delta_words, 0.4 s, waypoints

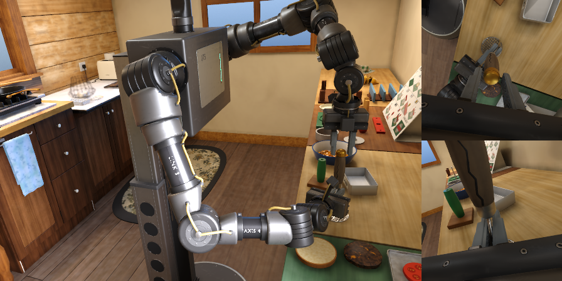R 358 556 843, 65 14 75, 76 0 -65, 5. L 346 410 829, 0 100 0, 98 0 -19, 33. Base. Camera 632, -3 39 92, 100 7 0

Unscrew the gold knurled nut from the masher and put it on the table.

R right 0 tipaway 0 close 5 L right 0 cw 59 B500500500
